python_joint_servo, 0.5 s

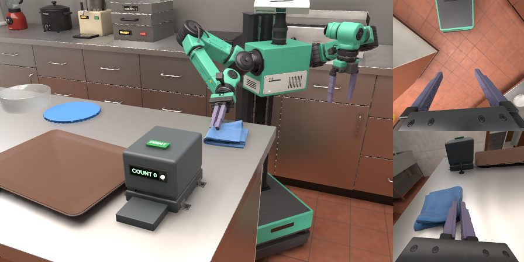R joints 33 130 -62 140 9 -48 -47, 427 -492 26, 70 -57 -42, -69 -69 -21, 8. L joints 116 16 -88 88 115 -100 74, 451 -3 63, 0 0 -100, 0 100 0, 80. Torso joints 600. Camera 1379 -964 486, -84 36 -41, 39 92 0
right.servo_j([0.577, 2.270, -1.076, 2.440, 0.164, -0.844, -0.820])
right.gripper.move(0.008)
left.servo_j([2.019, 0.286, -1.527, 1.529, 1.998, -1.751, 1.293])
left.gripper.move(0.080)
torso.move(0.600)

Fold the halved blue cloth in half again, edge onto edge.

right.servo_j([0.568, 2.278, -1.026, 2.465, 0.221, -0.902, -0.820])
right.gripper.move(0.038)
left.servo_j([2.019, 0.287, -1.527, 1.529, 1.999, -1.751, 1.292])
